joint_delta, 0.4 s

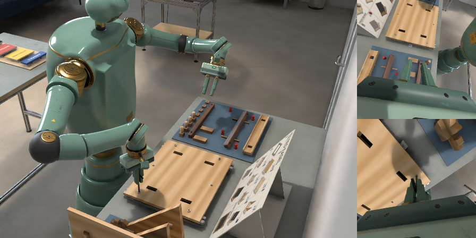R joints 73 74 -90 133 99 -95 122, 324 -307 103, 2 -1 -100, -55 -83 0, 4. L joints 55 51 -42 105 134 -103 -20, 441 184 220, -7 -64 -77, -99 10 0, 24. Torso joints 391. Base. Camera 753 -1193 1037, -25 79 -56, 95 32 2

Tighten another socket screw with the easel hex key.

R506502502504509493504496 B500500500
